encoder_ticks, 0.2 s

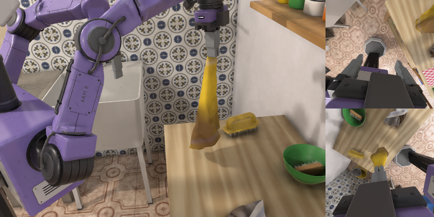R joints 154 -4 -25 53 56 -128 115, 527 -344 418, 0 -7 -100, -100 -3 0, 2. L joints 142 9 83 83 99 121 -146, 355 -53 357, 0 0 -100, 0 -100 0, 94. Torso joints 706. Camera -105 -764 684, 60 62 -51, 68 -73 -8
3800,2004,1766,2655,2688,588,3361,2,3660,2145,2998,2994,3175,3426,383,94,706

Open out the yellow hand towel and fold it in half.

3800,2004,1766,2655,2688,588,3361,5,3660,2145,2998,2994,3175,3426,383,94,706
